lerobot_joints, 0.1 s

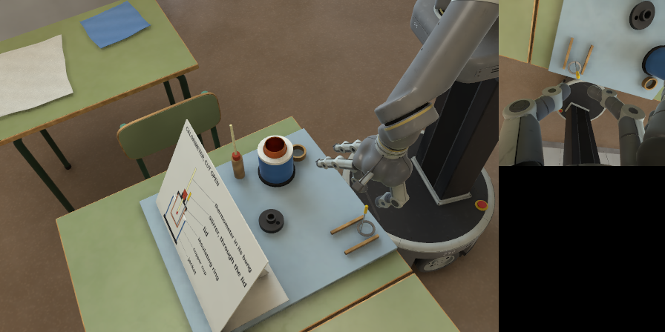R joints -68 37 -27 101 -1 56 81, 453 382 966, 5 -9 -99, 49 -86 10, 27, tips 0 -31 175, 30 123 158, 0 19 177, -30 124 158. Torso joints 805. Base. Camera 773 868 1827, -7 -59 -80, -97 23 -8
{"j1.pos": -67.7, "j2.pos": 36.8, "j3.pos": -26.9, "j4.pos": 100.8, "j5.pos": -1.3, "j6.pos": 55.8, "j7.pos": 81.4, "grip.pos": 18, "thumb_x.pos": 0.0, "thumb_y.pos": -30.9, "thumb_z.pos": 175.5, "index_x.pos": 30.3, "index_y.pos": 123.0, "index_z.pos": 158.3, "middle_x.pos": 0.0, "middle_y.pos": 19.2, "middle_z.pos": 177.1, "ring_x.pos": -30.3, "ring_y.pos": 124.0, "ring_z.pos": 157.6, "t1.pos": 804.6, "forward.pos": 0.0, "left.pos": 0.0, "turn_left.pos": 0.0}

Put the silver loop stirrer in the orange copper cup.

{"j1.pos": -66.6, "j2.pos": 39.6, "j3.pos": -25.6, "j4.pos": 100.9, "j5.pos": 0.8, "j6.pos": 52.3, "j7.pos": 81.4, "grip.pos": 17, "thumb_x.pos": 0.0, "thumb_y.pos": -26.7, "thumb_z.pos": 175.5, "index_x.pos": 30.3, "index_y.pos": 124.8, "index_z.pos": 156.4, "middle_x.pos": 0.0, "middle_y.pos": 22.5, "middle_z.pos": 177.3, "ring_x.pos": -30.3, "ring_y.pos": 125.3, "ring_z.pos": 157.1, "t1.pos": 804.5, "forward.pos": 0.1, "left.pos": 0.0, "turn_left.pos": 0.0}
